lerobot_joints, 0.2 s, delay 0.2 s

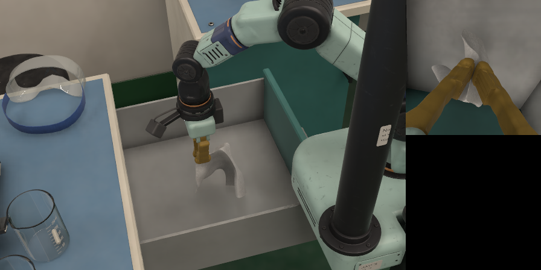R joints -62 41 86 -1 52 -28, 224 304 157, 1 0 -100, 100 0 1, 1. Torso joints 580. Camera -449 408 889, 70 -11 -71, -23 -97 -7
{"j1.pos": -62.0, "j2.pos": 41.4, "j3.pos": 86.3, "j4.pos": -0.5, "j5.pos": 52.2, "j6.pos": -27.8, "grip.pos": 1, "t1.pos": 579.5}

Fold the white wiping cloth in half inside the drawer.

{"j1.pos": -62.9, "j2.pos": 41.3, "j3.pos": 86.7, "j4.pos": -0.2, "j5.pos": 51.9, "j6.pos": -27.0, "grip.pos": 4, "t1.pos": 579.5}
